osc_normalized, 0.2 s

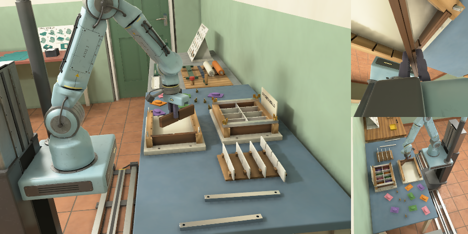R 433 113 127, -1 0 -100, 65 -76 0, 13. Base. Camera 409 -1046 603, 3 92 -39, 100 -6 -7

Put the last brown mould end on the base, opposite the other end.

[-0.029, 0.284, 0.006, -0.003, -0.002, -0.234, 1.00, 0.000, 0.000, 0.000]
